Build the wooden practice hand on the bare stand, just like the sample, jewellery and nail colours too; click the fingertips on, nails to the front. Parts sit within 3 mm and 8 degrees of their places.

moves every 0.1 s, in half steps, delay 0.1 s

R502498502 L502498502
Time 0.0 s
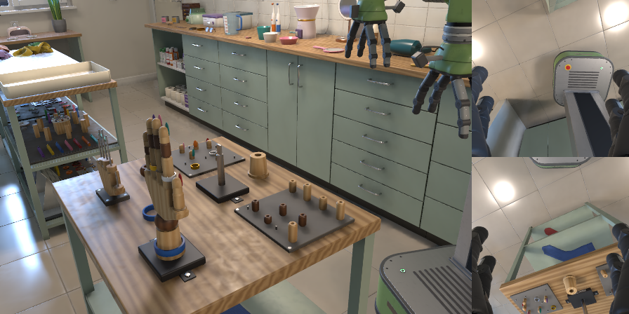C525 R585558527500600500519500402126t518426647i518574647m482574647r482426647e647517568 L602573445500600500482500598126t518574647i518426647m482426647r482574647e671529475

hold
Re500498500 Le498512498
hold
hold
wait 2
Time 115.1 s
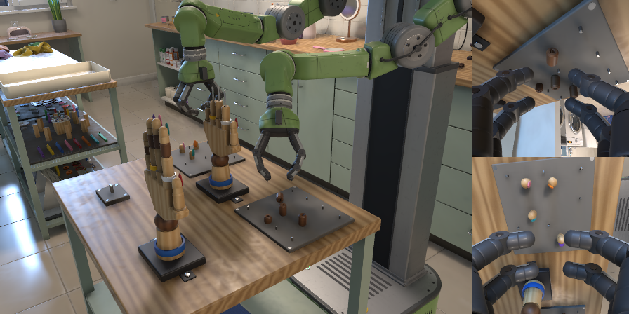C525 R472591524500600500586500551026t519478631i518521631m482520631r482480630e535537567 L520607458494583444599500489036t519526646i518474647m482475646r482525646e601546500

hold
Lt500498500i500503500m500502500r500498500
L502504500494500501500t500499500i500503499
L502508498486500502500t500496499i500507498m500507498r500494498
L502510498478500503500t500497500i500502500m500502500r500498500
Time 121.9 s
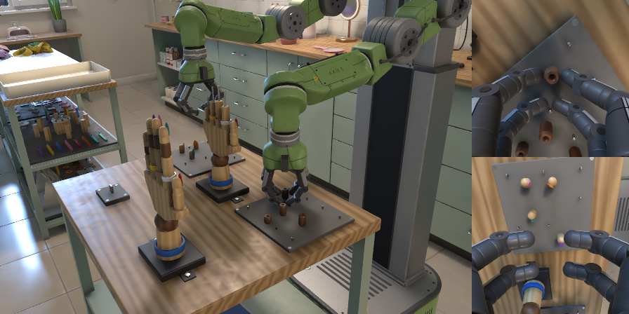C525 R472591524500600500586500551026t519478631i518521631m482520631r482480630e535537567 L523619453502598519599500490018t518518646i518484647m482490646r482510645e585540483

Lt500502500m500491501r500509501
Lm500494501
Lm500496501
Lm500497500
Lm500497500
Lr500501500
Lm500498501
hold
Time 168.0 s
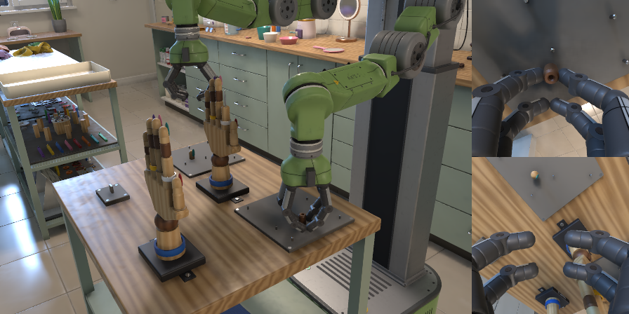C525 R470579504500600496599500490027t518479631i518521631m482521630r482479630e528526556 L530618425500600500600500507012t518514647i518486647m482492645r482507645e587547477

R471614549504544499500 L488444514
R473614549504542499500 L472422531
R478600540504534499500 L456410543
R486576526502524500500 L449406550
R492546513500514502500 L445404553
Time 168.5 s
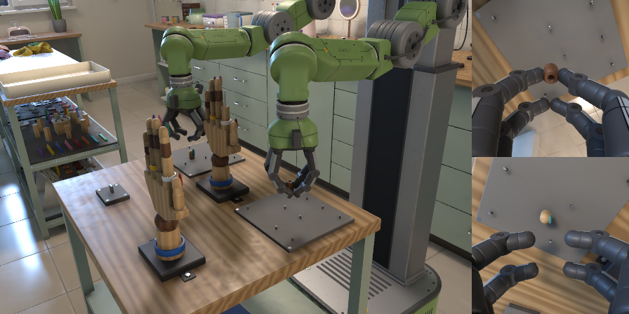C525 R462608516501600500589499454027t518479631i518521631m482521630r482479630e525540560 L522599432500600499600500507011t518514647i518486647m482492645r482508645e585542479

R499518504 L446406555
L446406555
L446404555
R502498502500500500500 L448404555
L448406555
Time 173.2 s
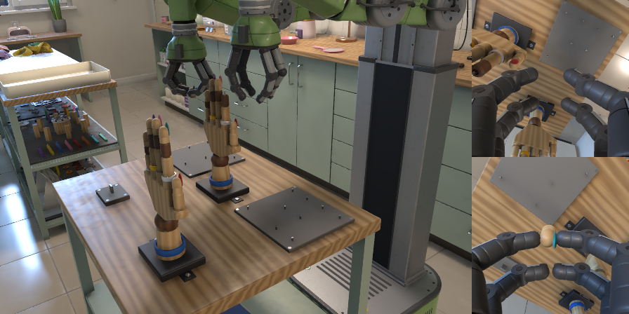C525 R470570502499600500597501477013t518484630i518513631m482509629r482491628e526528554 L510561451499600500579501438026t518521647i518479647m482480646r482520647e575521483

R553408421500450498500 L561592462498578498500
R555414421500448498500 L562592466498578500500
R556422416500446500500 L558586467500574500500
R561450410500442500500 L546568473500560500500
R562480405500442500500 L532548483498542500500
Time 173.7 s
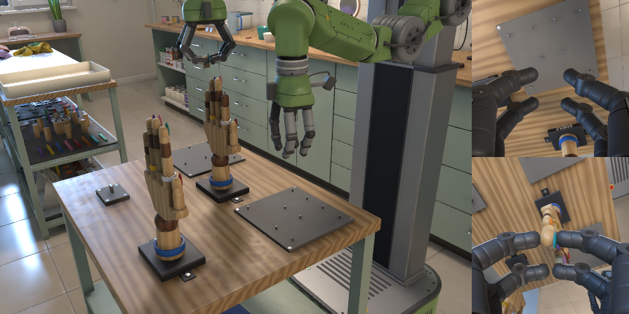C525 R485548478500600501596500527013t518484630i518513631m482509629r482491628e527508540 L526586440499600501521501402026t518521647i518479647m482480646r482520647e587540483

R549504424498454498500 L517524493498522500500
R534518448498470498500 L506506499
R517514477498486500500
R504504497
hold
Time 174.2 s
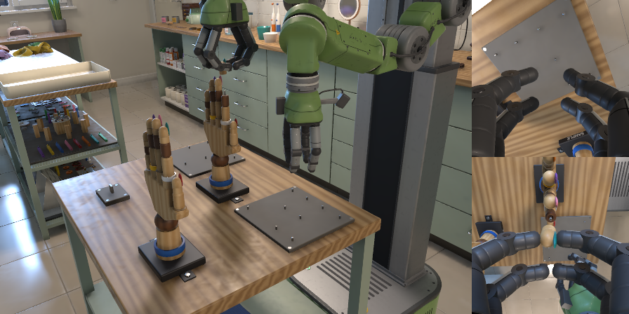C525 R494549463500600501583499555013t518484630i518513631m482509629r482491628e530504529 L529591438499600501506501400026t518521647i518479647m482480646r482520647e590544484

hold
hold
hold
R501500504 L498498502
hold
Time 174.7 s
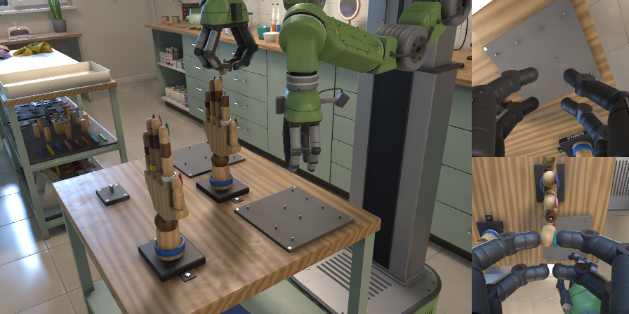C525 R494549463500600501583500555013t518484630i518513631m482509629r482491628e530505529 L529591438499600500507501400026t518521647i518479647m482480646r482520647e590544484

hold
hold
R501498504t500506497i500491495m500495498r500505498
Rt500511494i500485491m500489494r500511494
Rt500514492i500481487m500485490r500515490
Rr500512492
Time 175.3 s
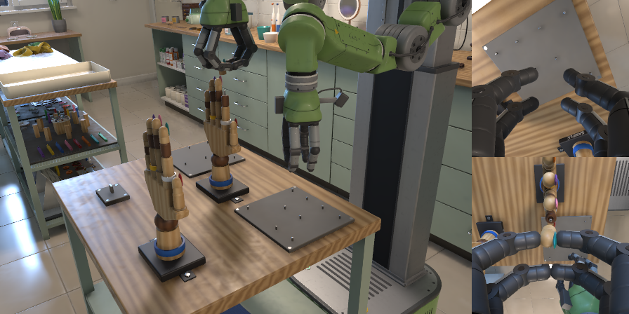C525 R494549463500600501583500555011t518485630i518512630m482506627r482494627e530505529 L528590438499600500507500400026t518521647i518479647m482480646r482520647e590544483

Rt500514492i500478487m500486491r500514491
hold
hold
hold
R503516504498498500500
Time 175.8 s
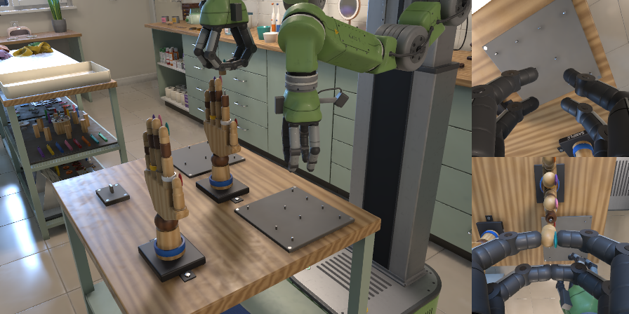C525 R494549463500600501583500555011t519486630i518512631m482506627r482495627e530505529 L528591438499600500507500400026t518521647i518479647m482480646r482520647e590544483

R503532506496498501500
R503538506496498501500
R503534506496500503500
R503526506496500503500
R503516504
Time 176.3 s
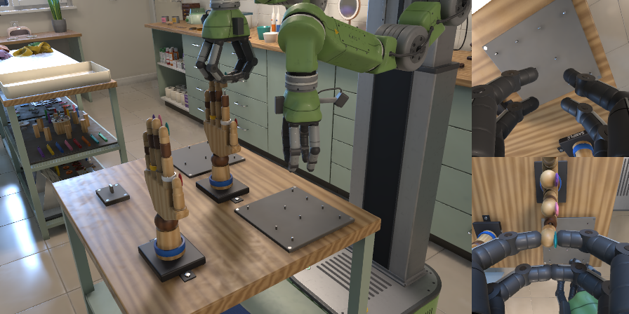C525 R495557463499600498583502556011t519486631i518512631m482506627r482495627e531512531 L528591438499600500507501400026t518521647i518479647m482480646r482520647e590544483

hold
R500502502
R504502499502500502500
R505504495507500503500
R507504493507500503500
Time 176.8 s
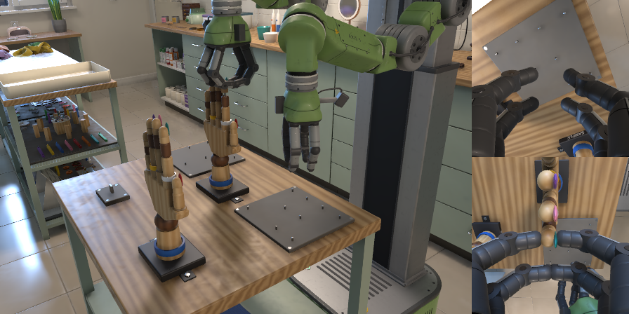C525 R495559463498600498583503556011t519486630i518512631m482506627r482495627e532513531 L529590439499600500507500400026t518521647i518479647m482480646r482520647e590544483

R507506495505500503500
R504510499503500504500
R503514504
R501518506
R501522506
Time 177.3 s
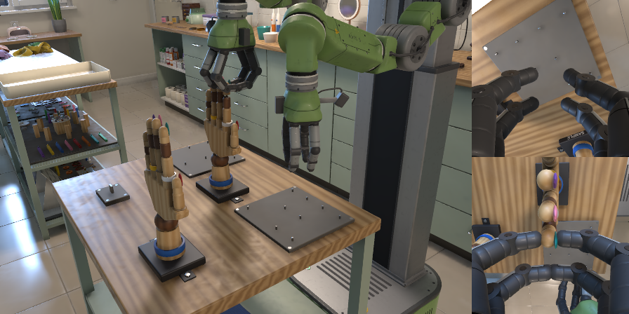C525 R496560461495600502583503556011t519486630i518513631m482506627r482495627e533512529 L529590439499600500507500400026t518521647i518479647m482480646r482520647e590544483

R501526506502500498500
R501526506
Rt500513495i500478486r500513492
R501522506t500513494i500478487
hold
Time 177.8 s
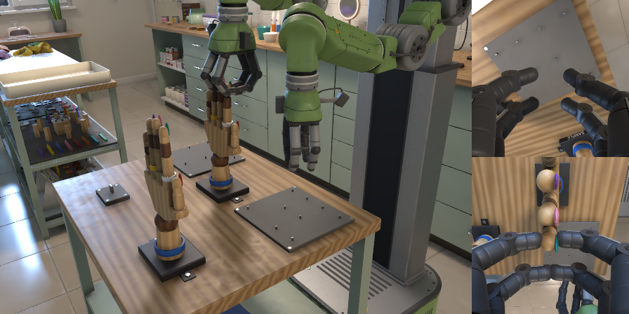C525 R496562462494600502583504556010t519486628i518513630m482506627r482495627e533513528 L529590439499600500507500400026t518521647i518479647m482480646r482520647e589544483

hold
R501526508
R501528508
R501522506
R501522508
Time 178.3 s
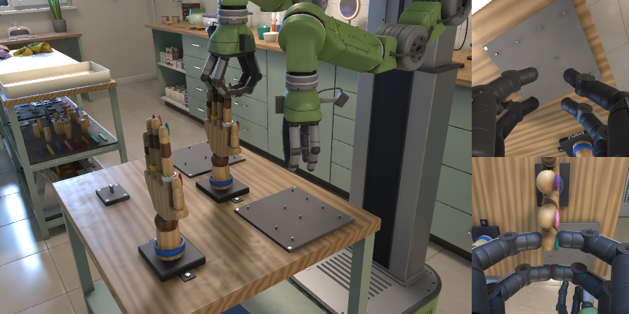C525 R496563462494600502583504556010t519487628i518513630m482506627r482495627e533514529 L529590439499600500507500400026t518521647i518479647m482480646r482520647e589544483

hold
hold
R501510504
R501500506
R497498509495500495500
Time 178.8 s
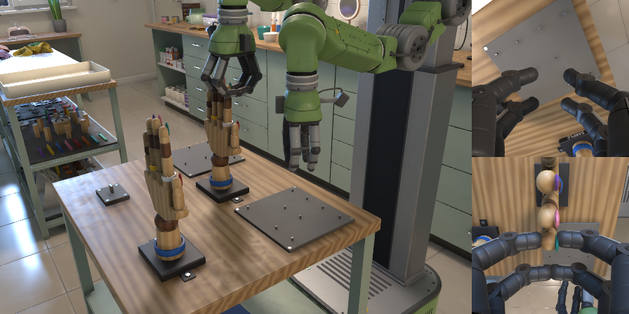C525 R496563462495600503583503556010t519487629i518513630m482506627r482495627e533514528 L529590439499600500507500400026t518521647i518479647m482480646r482520647e589544483

R494496513491500493500t500510495i500483491m500489494r500510494
R495496517491500493500t500503498i500493497m500496498r500504498
R495496517493500495500t500499500i500499500m500501500r500499500
R496498513495500497500i500501500
Rt500499500i500502500m500502500r500498500
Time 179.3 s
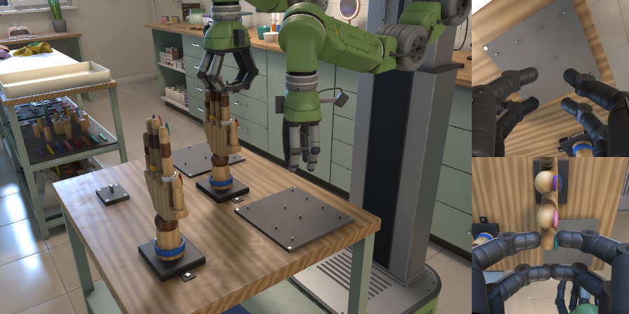C525 R495562464499600497583503556013t519485629i518513631m482507628r482494628e532516532 L529590439499600500507500400026t518521647i518479647m482480646r482520647e590544483

Rt500498499i500502499m500502499r500498499
Rt500494500i500505499m500507500r500493500
Rt500493501i500507500m500511502r500489502
Rt500496501i500505500m500511503r500489503
Rt500500501
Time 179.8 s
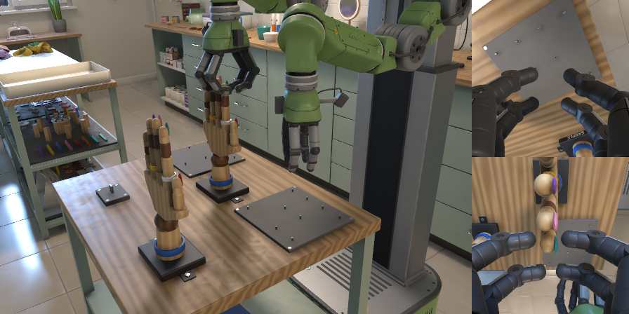C525 R495562464500600496583502556025t519478630i518519630m482515629r482485628e531516533 L528590438499600500507501400026t518521647i518479647m482480646r482520647e590544483

Ri500501500
R500494502r500498501
R500486502
R501474504t500496500i500504500m500505500r500495500
R503460506t500490501i500509500m500510500r500490500
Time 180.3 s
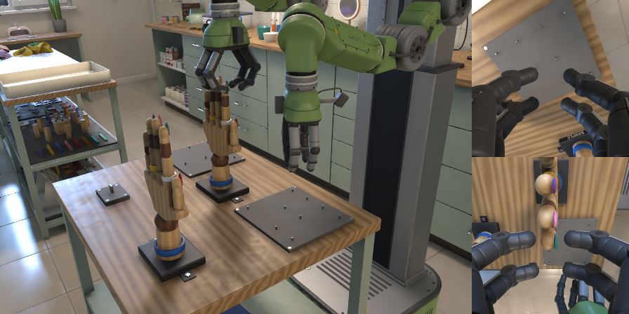C525 R494560464500600496583502556026t519479630i518521630m482520630r482480630e531515533 L528590438499600500507500400026t518521647i518479647m482480646r482520647e590544483

R505450509498508498500t500487504i500514505m500515505r500485505
R506448513493526497500t500486510i500517513m500517513r500483513
R509454519491544493500t500484514i500515514m500515514r500485514
R509466521487556492500t500487511i500513510m500513510r500487510
R512480522485560494500e509524529
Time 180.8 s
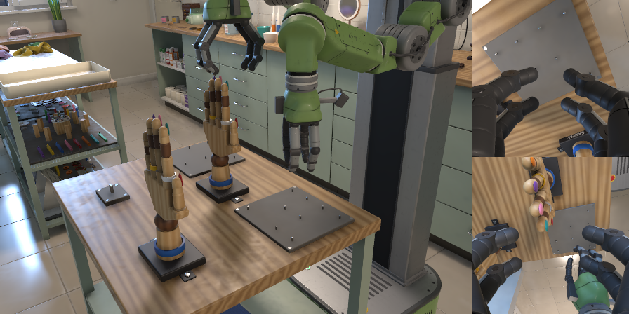C525 R496547467501599490594502534069t519458643i518542644m482542643r482458643e532511535 L529590438499600501507501400026t518521647i518479647m482480646r482520647e590544483

R514494524485560496500i500504502m500504502r500496502
R516504528486560498500
R517514532486560498500t500499500
R521524533486560500500
R522534535486560502500
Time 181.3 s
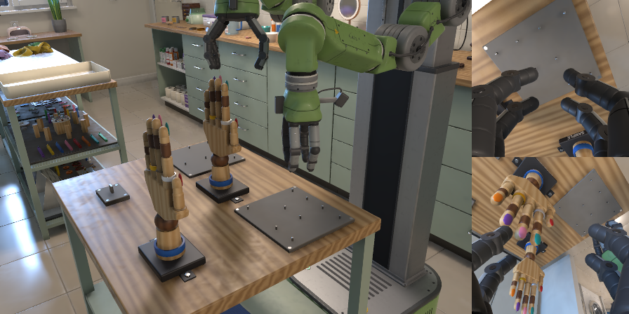C525 R500548474493597476597501477080t519453647i518548647m482548646r482452647e537523545 L529590439499600501507501400026t518521647i518479647m482480646r482520647e590544483

R522540535486560504500
R521540533487560506500
R520540527487560508500
R518538522489560510500
R513538516491548509500
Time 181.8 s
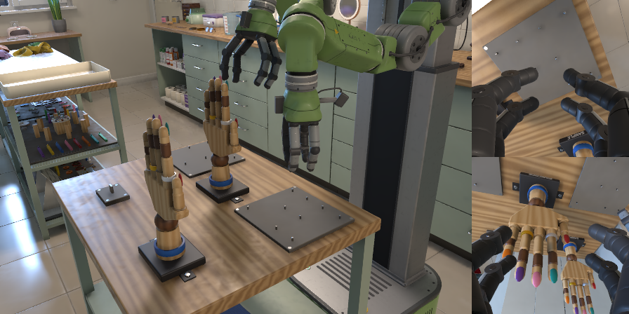C525 R505559482472592473569500428080t519452647i518548647m482548647r482452647e547541557 L528590439499600500507500400026t518521647i518479647m482480646r482520647e590544483

R508540513495526505500
R505534509
R503516506
hold
hold
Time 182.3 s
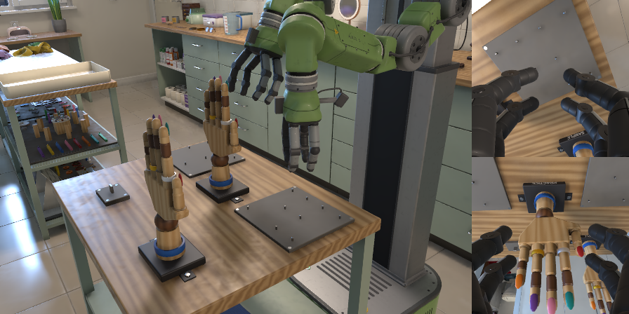C525 R506567484465591476555499417080t519452647i518548647m482548647r482452647e551548562 L528590439499600500507500400026t518521647i518479647m482480646r482520647e589544483

R483510521505492495500
R462524544508484489500
R442538568514476484500
R428546584517470481500
R421550591519466481500
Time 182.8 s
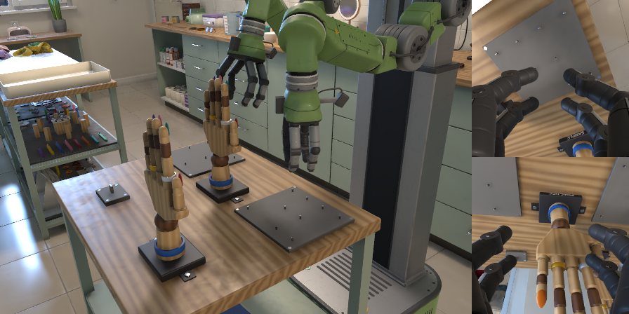C525 R497573495477595480567500426080t519452647i518548647m482548647r482452647e549548565 L529590438499600500507501400026t518521647i518479647m482480646r482520647e589544483

R421552591522466482500
R423552589524466482500e458474500 Le498502498
R426548584524468486500
R440540570521474491500
R459528549515482494500
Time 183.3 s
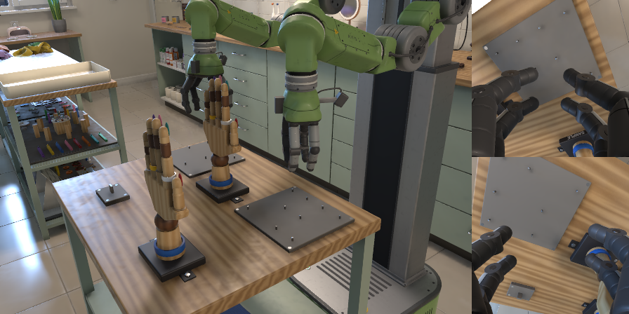C525 R476587519498600495586499450080t519452647i518548647m482548647r482452647e538544567 L528591439499600500507501400026t518521647i518479647m482480646r482520647e589545483

R480512525508490499500
hold
hold
hold
hold
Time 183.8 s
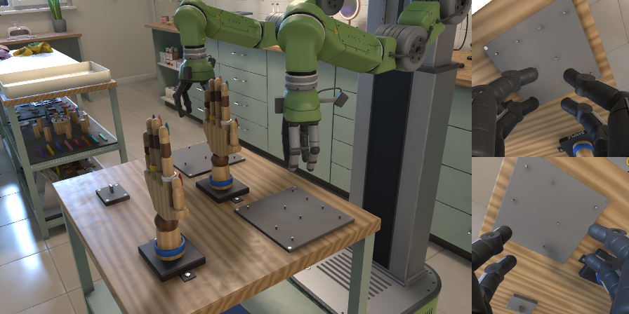C525 R472590524500600500590500455080t519452647i518548647m482548647r482452647e534542567 L528590439499600500507500400026t518521647i518479647m482480646r482520647e590545483

hold
hold
hold
R502498500
hold
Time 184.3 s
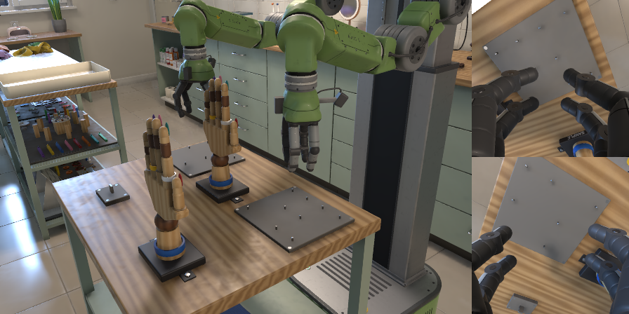C525 R472590524500600500589500455080t519452647i518548647m482548647r482452647e534542567 L528590439499600500507500400026t518521647i518479647m482480646r482520647e589545483

hold
hold
hold
hold
hold
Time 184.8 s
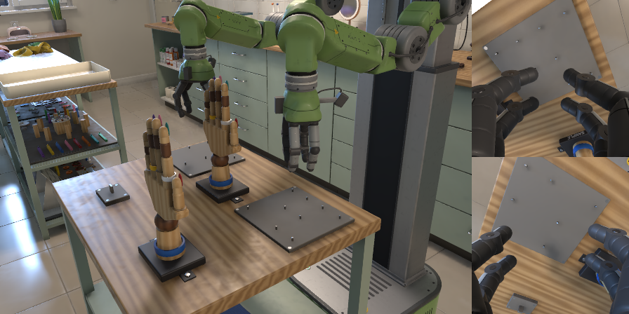C525 R472590524500600500589500455080t519452647i518548647m482548647r482452647e534542567 L528590439499600500507500400026t518521647i518479647m482480646r482520647e590545483

done
